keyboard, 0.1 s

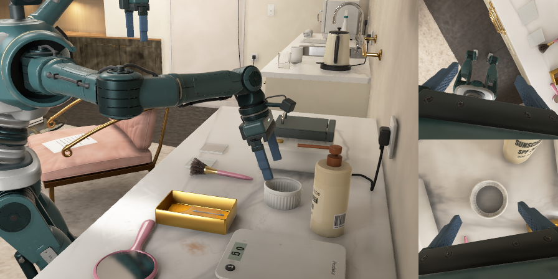R 150 407 977, 33 94 -10, -30 1 -95, 110. L -216 154 1373, 0 100 0, 46 0 -89, 110. Camera 1410, 0 33 94, 100 0 0

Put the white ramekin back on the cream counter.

R> a10 r17 w6
